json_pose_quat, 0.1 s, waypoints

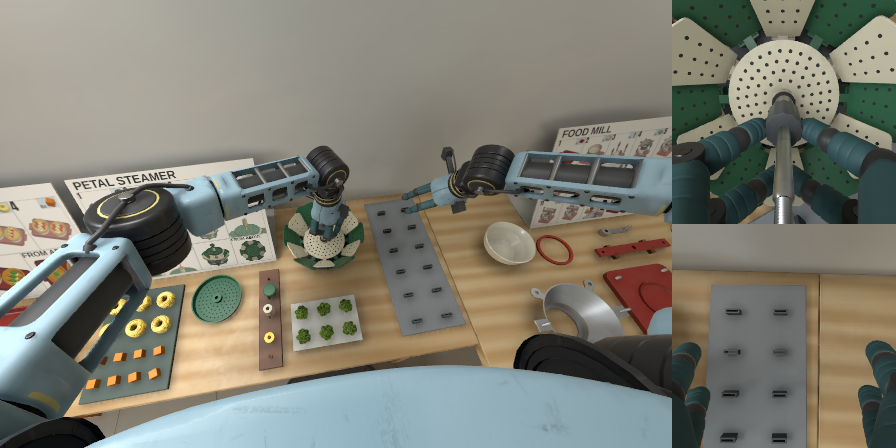R 495 -319 174, 42 2 -91, 4 -100 0, 112, tips 18 -66 131, 19 65 131, -19 65 132, -19 -65 131. L 479 -50 121, 0 0 -100, 79 -61 0, 19, tips 19 17 130, 19 -18 130, -19 -5 126, -19 6 126. Base. Head -9 57. Camera 123 -13 705, 53 -8 -84, -15 -99 0
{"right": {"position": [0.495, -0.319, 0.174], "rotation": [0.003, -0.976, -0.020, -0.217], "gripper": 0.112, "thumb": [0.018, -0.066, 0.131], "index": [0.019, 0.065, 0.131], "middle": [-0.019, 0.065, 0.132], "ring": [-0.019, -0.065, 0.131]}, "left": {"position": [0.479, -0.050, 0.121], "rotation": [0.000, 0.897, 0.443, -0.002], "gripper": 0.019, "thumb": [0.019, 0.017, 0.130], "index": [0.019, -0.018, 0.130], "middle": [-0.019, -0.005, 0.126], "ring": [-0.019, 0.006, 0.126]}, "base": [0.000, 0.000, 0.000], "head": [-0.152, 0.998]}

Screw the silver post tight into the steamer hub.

{"right": {"position": [0.494, -0.320, 0.174], "index": [0.019, 0.066, 0.132], "middle": [-0.019, 0.066, 0.131], "ring": [-0.019, -0.066, 0.132]}, "left": {"position": [0.477, -0.048, 0.119], "rotation": [-0.001, 0.927, 0.375, -0.002], "gripper": 0.005, "thumb": [0.019, 0.001, 0.124], "index": [0.019, 0.007, 0.119], "middle": [-0.019, 0.006, 0.120], "ring": [-0.019, -0.006, 0.120]}, "head": [-0.150, 0.998]}
